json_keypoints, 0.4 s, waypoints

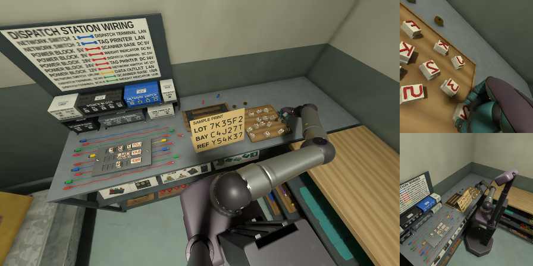R 417 -635 30, -2 -11 -99, 98 -20 0, 14, tips 15 27 125, 15 67 125, 6 43 74, -10 40 66, -21 39 59. Base. Camera 9 127 773, 54 -18 -83, -32 -95 0
{"arm": {"points": [419.3, -621.2, 149.1, 400.1, -631.4, 29.8, 433.0, -638.3, 29.9], "thumb": [15.0, 26.8, 124.9], "index": [15.1, 67.4, 125.5], "middle": [6.5, 43.4, 74.3], "ring": [-9.7, 40.3, 65.9], "little": [-21.5, 39.3, 59.2]}, "base": [0.0, 0.0, 0.000]}

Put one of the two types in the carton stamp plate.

{"arm": {"points": [419.6, -620.8, 191.8, 407.1, -632.4, 72.6, 426.6, -636.5, 72.6], "thumb": [16.1, 44.1, 119.7], "index": [17.2, 50.9, 120.3], "middle": [6.6, 43.5, 69.5], "ring": [-9.7, 40.2, 61.0], "little": [-21.0, 39.3, 56.2]}, "base": [0.0, -0.2, 0.000]}
